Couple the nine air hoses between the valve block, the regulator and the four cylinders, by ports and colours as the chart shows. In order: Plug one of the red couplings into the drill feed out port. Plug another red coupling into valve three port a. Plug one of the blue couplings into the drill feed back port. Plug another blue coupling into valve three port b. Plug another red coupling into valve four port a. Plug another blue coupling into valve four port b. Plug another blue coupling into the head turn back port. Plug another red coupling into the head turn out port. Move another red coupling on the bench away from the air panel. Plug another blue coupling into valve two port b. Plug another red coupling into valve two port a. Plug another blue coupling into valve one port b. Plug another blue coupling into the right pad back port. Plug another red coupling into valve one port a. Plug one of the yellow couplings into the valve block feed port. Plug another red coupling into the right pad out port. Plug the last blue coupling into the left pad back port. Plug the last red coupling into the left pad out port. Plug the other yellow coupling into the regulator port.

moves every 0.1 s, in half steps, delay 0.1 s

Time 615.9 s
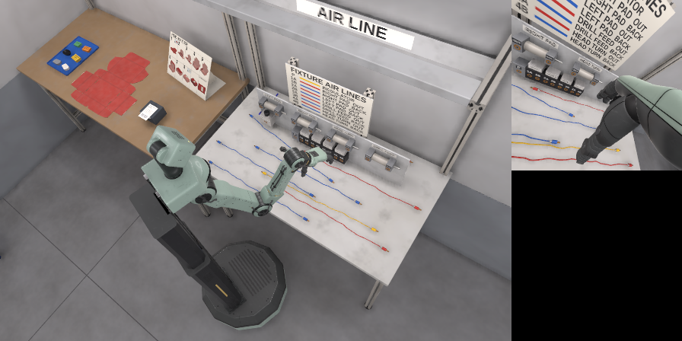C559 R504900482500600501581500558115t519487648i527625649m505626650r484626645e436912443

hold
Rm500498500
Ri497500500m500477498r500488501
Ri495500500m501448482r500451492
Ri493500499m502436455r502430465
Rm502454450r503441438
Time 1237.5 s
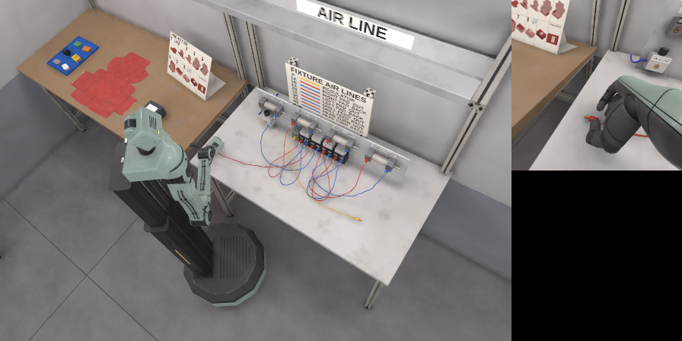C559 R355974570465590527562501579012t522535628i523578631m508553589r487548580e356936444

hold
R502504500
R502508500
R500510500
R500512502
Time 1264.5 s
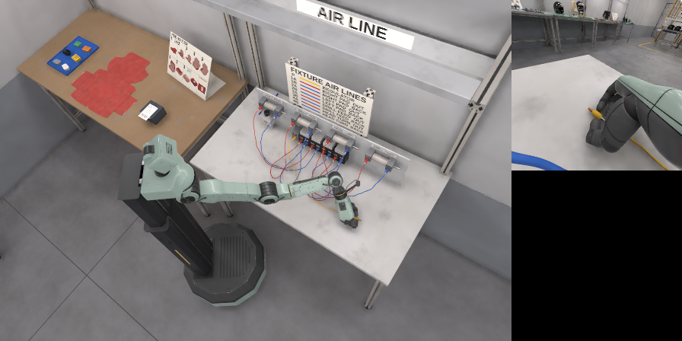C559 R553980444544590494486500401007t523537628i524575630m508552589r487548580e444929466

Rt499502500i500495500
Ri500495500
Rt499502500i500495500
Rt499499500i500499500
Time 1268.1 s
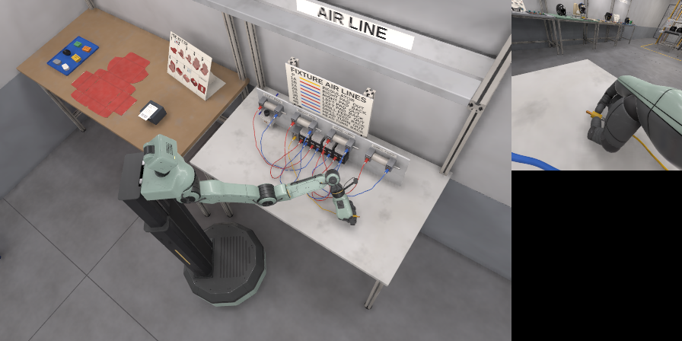C559 R549973444545589496490500401002t523540628i524568631m508554576r487552567e437939464

R449482499500486498500t502508497i502493496
R447484499497484496500t502509496i502491495
R445488499497482496500t502510496i502490495
R445490497497482496500t502510495i501489494
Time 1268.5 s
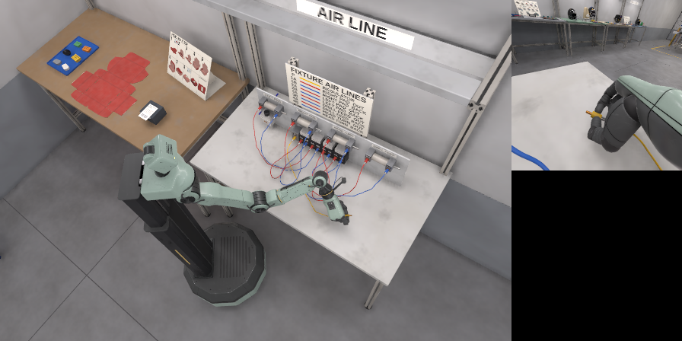C559 R537969444548588501502500400001t523541628i525568631m508554576r487552567e425952462

R447490497497480496500t502511495
R451494498497482496500
R457496497498484498500
R467498498498488498500
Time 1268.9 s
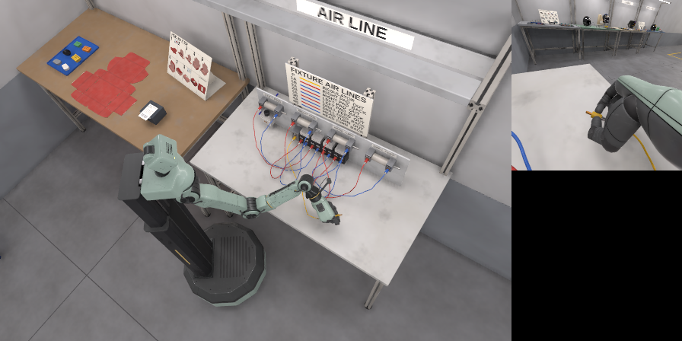C559 R526967444550587506516498401000t522541628i525567631m508554576r487552567e413962460

R477498498500492498500
R490500500t503509497i502491495
Rt502505498i501494497m500500499
Rt502504499i501495498
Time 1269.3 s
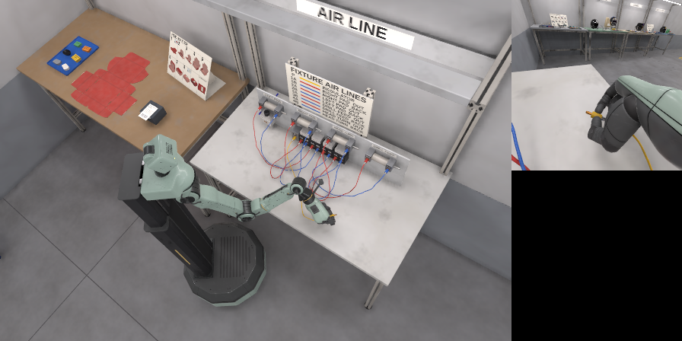C559 R522967443550586508521497402000t523541628i525567631m508554576r487552567e409964459

hold
R500498500i501495497
R500492500
R500484500e500484500
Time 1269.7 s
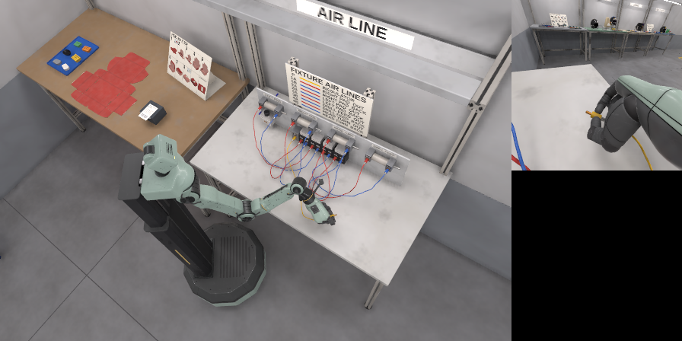C559 R522966444550586508521497402001t523540629i525567631m508554575r487552567e410964459

R500472500e498470500
R498462500e500462500
R498456500e502460500
R500452500e504458501
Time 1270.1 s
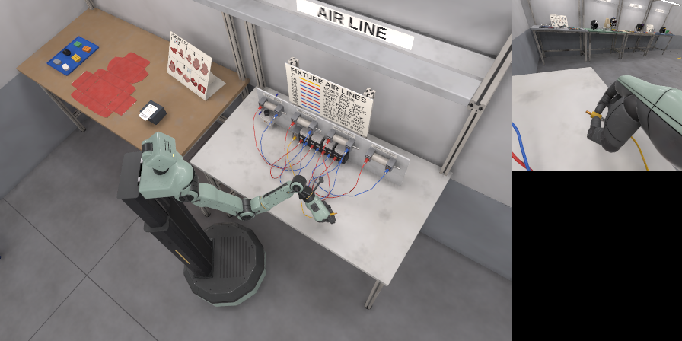C559 R522959444550586508521497402001t523540629i525567631m508554575r487552567e410956459

R500456500e502458500
R500458498e502458500
R500460498e500460500
R500462500e500460500
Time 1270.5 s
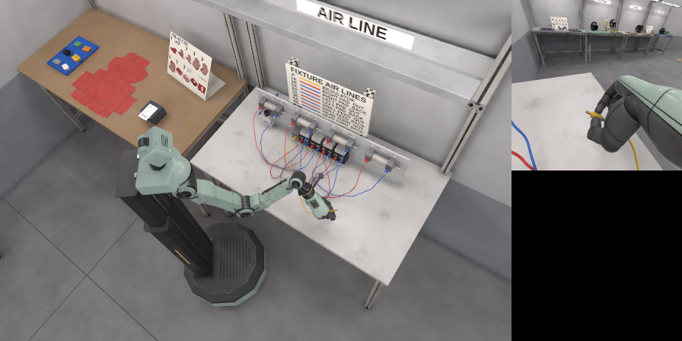C559 R522949443550586508521497402001t523540629i525567631m508554575r487552567e410947459

R500462500e500460500
R500460500e500460500
R500462500e500460500
R500460500e500460500
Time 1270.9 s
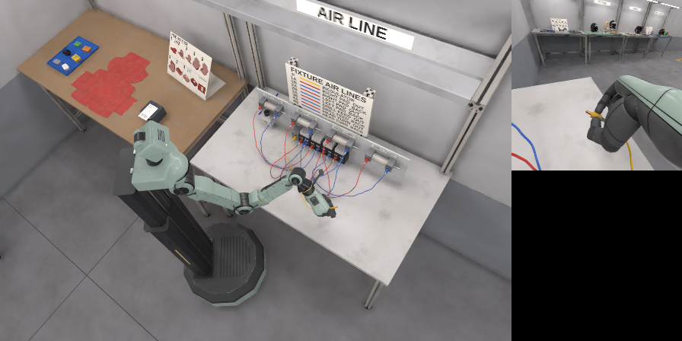C559 R522940443550586508521497402001t523540629i525567631m508554575r487552567e410938459

R500460500e500460500
R500460500e500460500
R500460500e500460500
R498460500e500460500
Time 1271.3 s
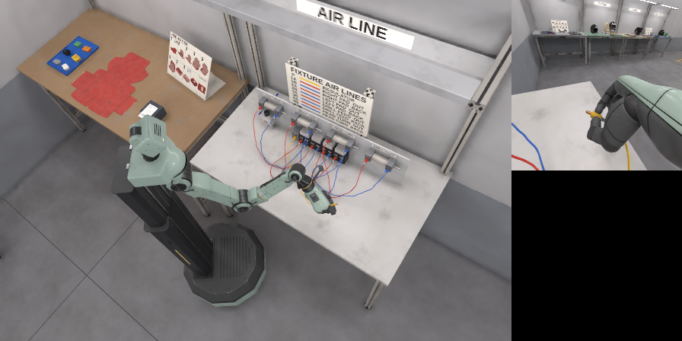C559 R522931443550586508521497402001t523540629i525567631m508554575r487552567e410929459

R498460500e500460500
R500460500e500460500
R500462500e500460500
R500470500e496462501
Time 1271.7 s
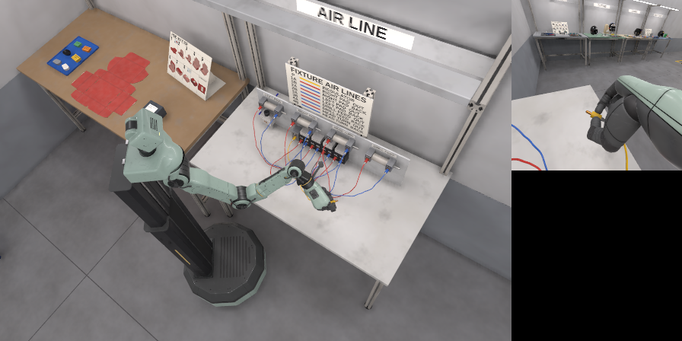C559 R522922443550586508521497402001t523540629i525567631m508554575r487552567e410920459

R500482500e496472499
R500492500
hold
hold
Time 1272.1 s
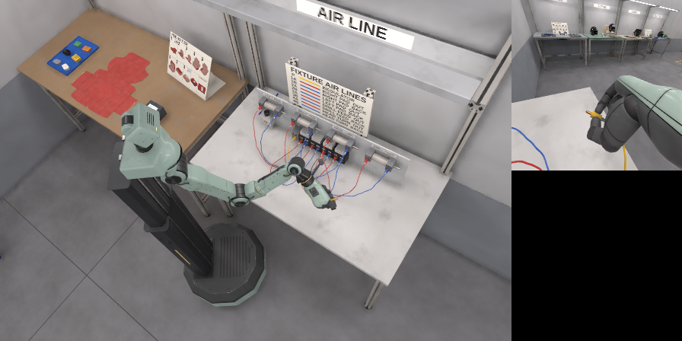C559 R522919443550586508521497402001t523540629i525567631m508554575r487552567e409916459

hold
hold
R491504497500498500500
R481510495500496500500
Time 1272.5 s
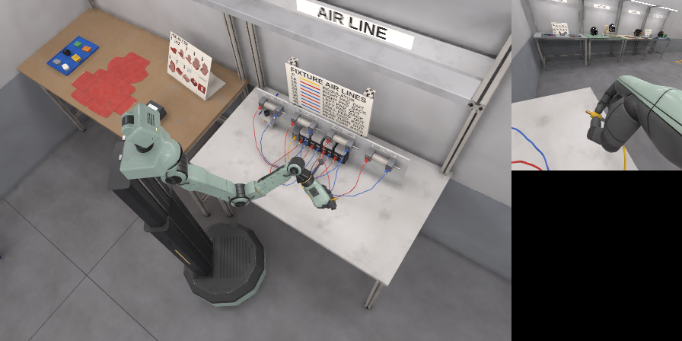C559 R521920443550586508521497402001t523540629i525567631m508554575r487552567e409917459

R470518493500494498500
R460524493500492498500
R450530492498490498500
R446534493498488498500
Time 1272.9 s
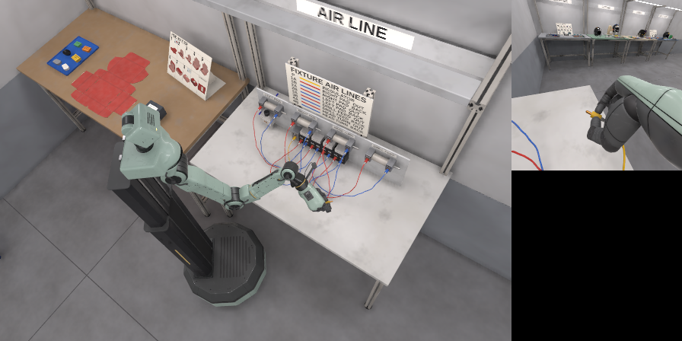C559 R513925442551586511527496404001t523540629i525567631m508554575r487552567e398922457

R444536495500488498500
R443534498500488498500t502506498i501496498
R444534504500486498500
R445534509500486498500
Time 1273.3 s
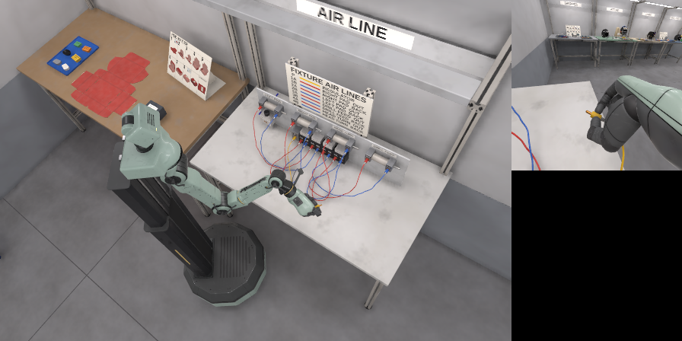C559 R500933442551585515537495407001t524541629i525568631m508554575r487552567e381928455

R446532517500486498500
R449532523500488498500t501505498
R452532529500492498500i501495497
R455530532500494500500
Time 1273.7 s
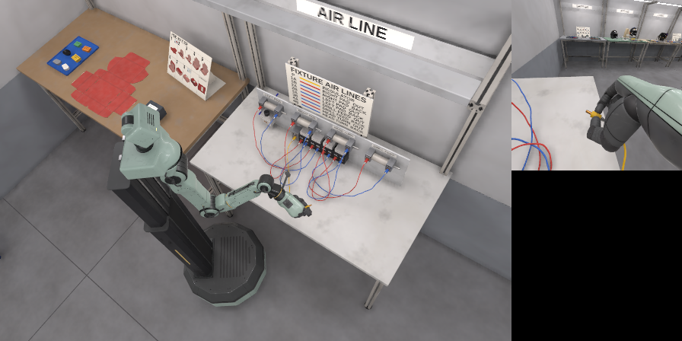C559 R489940447551584519544493411001t524541629i525568631m508554575r487552567e365931454

R455530536498496502500
R456530540
R455530542
R456528542500500502500i501494497
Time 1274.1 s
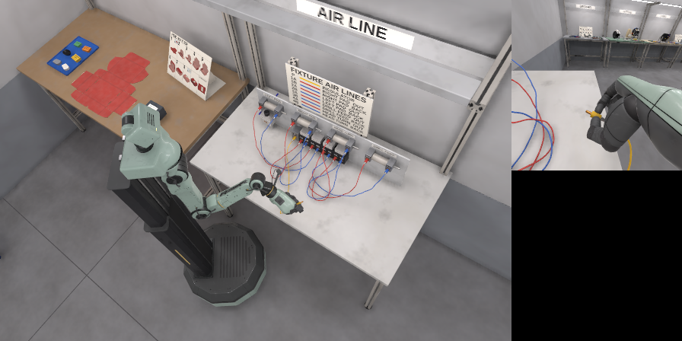C559 R478946456550585519546493411001t524541629i525568631m508554575r487552567e354931452

R457524544i500495498
R457522544500498502500t501506497i501494497
R459520544t501507497i501493496
R459518546500498502500t501509496i501492495
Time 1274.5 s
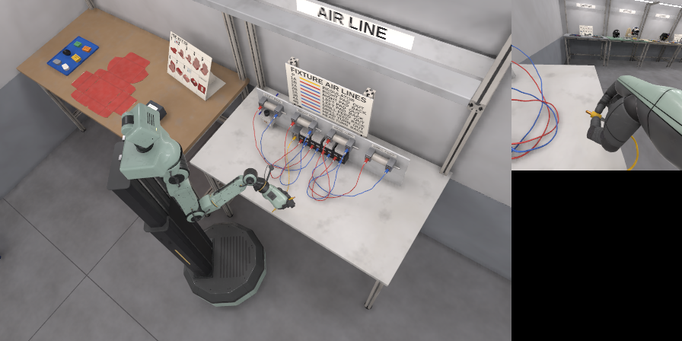C559 R469951466549585519546493412001t524541628i525568631m508554575r487552567e347931449

R457516546501498504500i502491495
R456512548t502511495i502490494
R458510550500496502500i502489494
R460508550500492502500t502512495i502488494
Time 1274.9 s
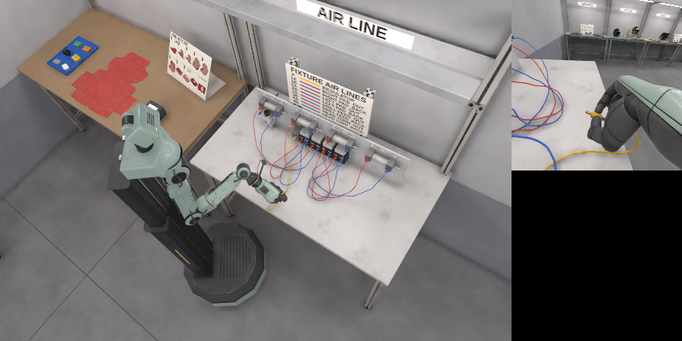C559 R459954477548586519547493412000t523542628i525567631m508554575r487552567e344930445

R462504551500492502500
R462504553500492502500
R463504555500492502500
R463504555500492502500
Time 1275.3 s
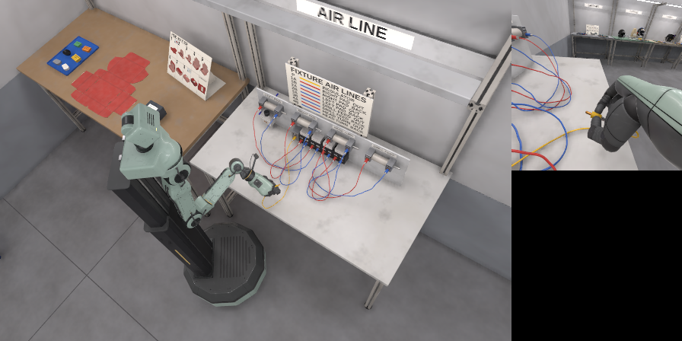C559 R451955488546586521552493415000t523542628i525567631m508554575r487552567e345930442

R465502555500492502500
R465502557500492502500
R465502557500492502500
R463502555501492504500
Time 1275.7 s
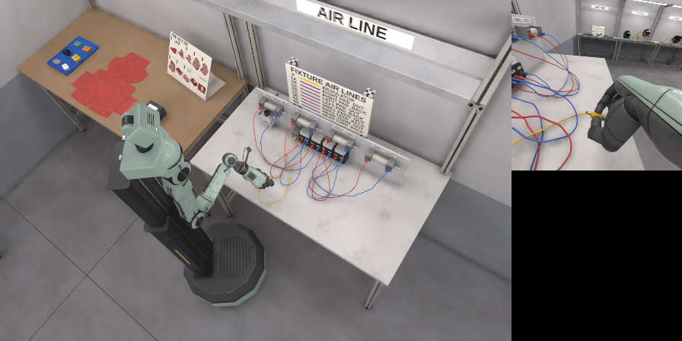C559 R442956501545586523557492418000t523542628i525567631m508554575r487552567e349931442

R458502552501492504500
R456502548500492502500
R453504545500490502500
R450504541500486502500
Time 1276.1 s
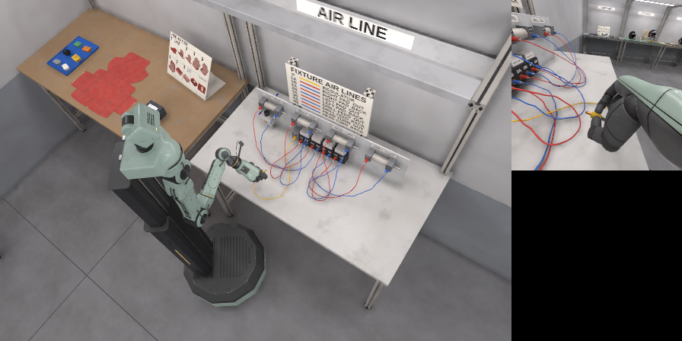C559 R432956512543587525561492421000t523542628i525567631m508554575r487552567e352931442

R448504539500484502500
R448504539500484502500
R448506539500482502500
R448508539500482502500
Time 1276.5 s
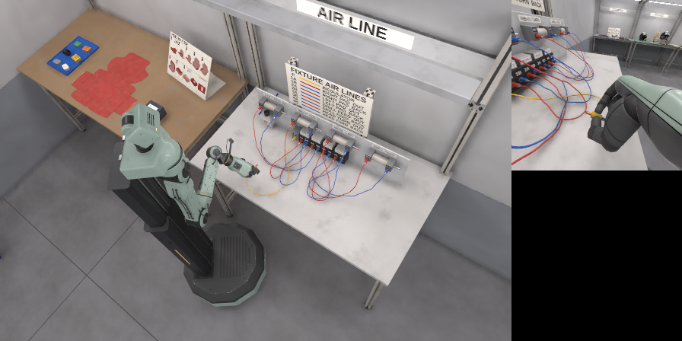C559 R421957521540587530570492429000t523542628i525567631m508554575r487552567e353931441

R450506539500482500500
R452506539500482500500
R455506536500486502500
R461504531500488502500
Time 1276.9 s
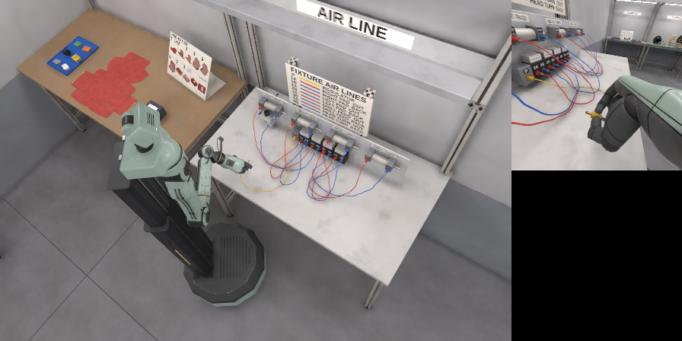C559 R410959529537586534578491438000t523542628i525567631m508554575r487552567e355931441

R470502524500490502500
R478502516500492502500
R489500508t503510496i502490494
Rt502506498i501494497
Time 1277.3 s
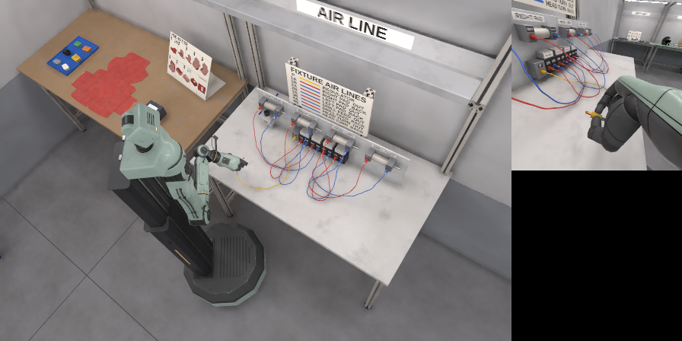C559 R405959533535587536581492443000t523542628i525567631m508554575r487552567e356931442

R500500502t502505498i501495497
hold
hold
R492500503500496500500
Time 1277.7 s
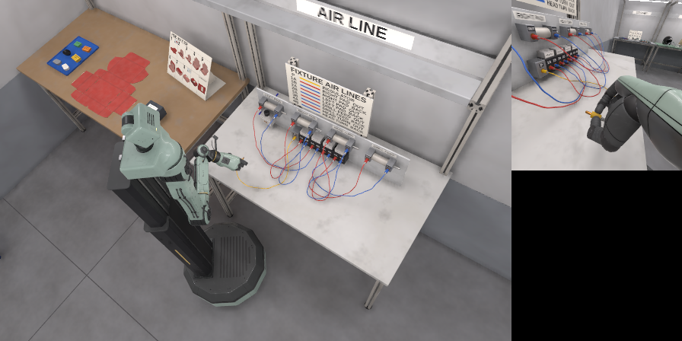C559 R405959533534587536582492443001t524541629i524567631m508554575r487552567e356931442

R485500507500492500500
R475502510500488500500
R468504514500486500500
R458504517500482500500
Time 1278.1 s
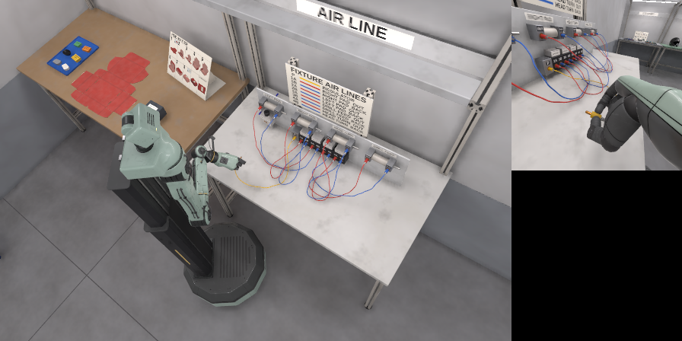C559 R399960536531587539586492450001t524541629i524567631m508554575r487552567e357931441

R454504518500480500500i501494497
R452504516500480500500
R450504517500478502500t501507497i501493496m500500501
R450506519500478502500t501506498i501494497
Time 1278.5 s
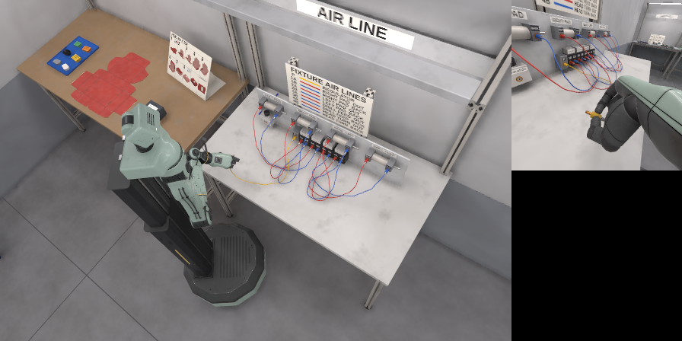C559 R388960540525587543593491464000t524541629i524567631m508554575r487552567e359931439

R450504519500478502500t501507497i501493496
R450504517500478502500t502508496i502492495
R450502515500478500500t502509496i502490495
R452502514500478500500t502511495i502490494
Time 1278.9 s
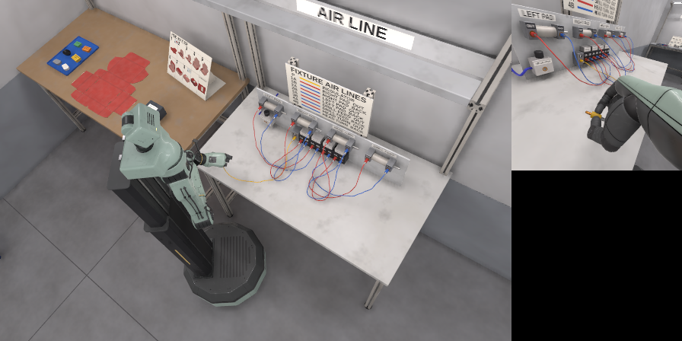C559 R377961544518587547597491480000t523541628i525567631m508554576r487552567e361930439

R452504514498478502500t502512495i502488494
R450504515498476502500
R450502515500476500500t502508497i502492496m500500499
R449502513500476500500t502509496i502491495
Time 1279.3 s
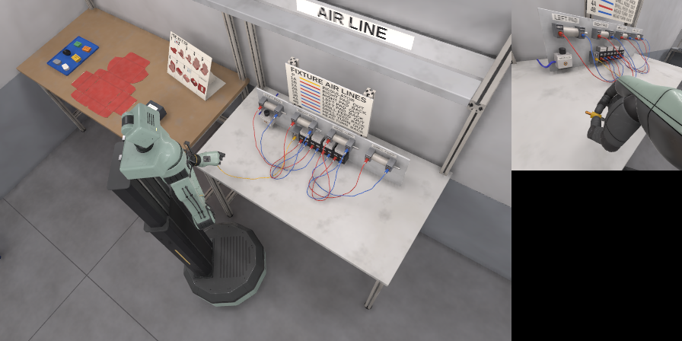C559 R365962547510587548600491497000t523541629i525567631m508554576r487552567e362930439

R451502510498476502500t502508496
R455502508498478502500t502509496
R461502507500482502500t502511495i502490493
R470502505500486500500t502507497i501493496
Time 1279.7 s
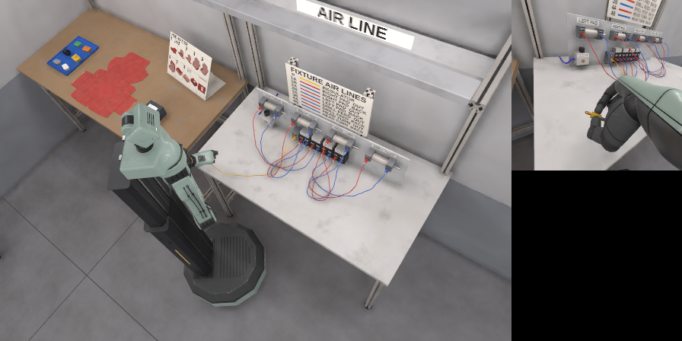C559 R355962549501587549599491513000t524541629i525567631m508554575r487552567e364930439

R480502503500490500500t501506498i500494497
R490500502t501505498
hold
Ri501495497
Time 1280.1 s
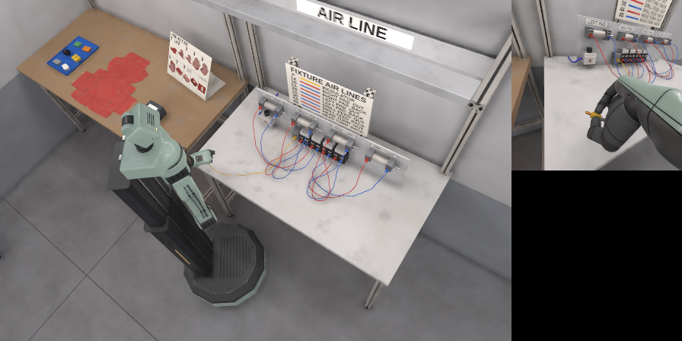C559 R352963550499587549598491517000t523541629i525567631m508554575r487552567e364930439

R500500500
hold
hold
hold
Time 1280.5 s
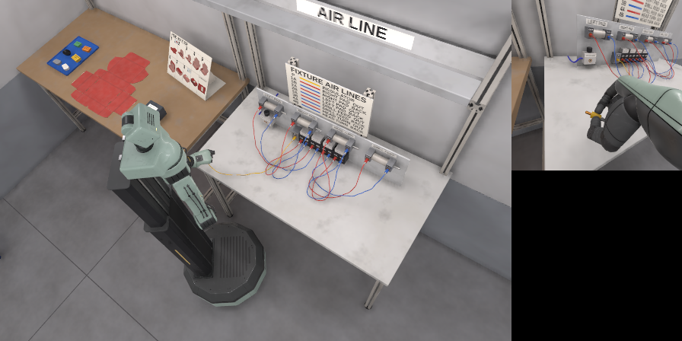C559 R352963550499587549598491517001t523541629i525567631m508554575r487552567e364930439

hold
R503498508500502500500
R507496517500504498500
R513494530499508496500
R517492540499510494500
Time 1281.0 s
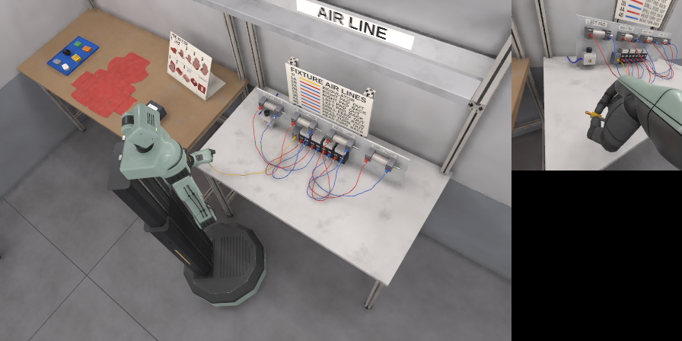C559 R353962552501587548598490515001t523541629i525567631m508554575r487552567e362931442

R522492545501512494500t501506498i501494497
R525490551501514494500
R527492552501514492500
R529494550501514492500t502507497i502493496m500500501
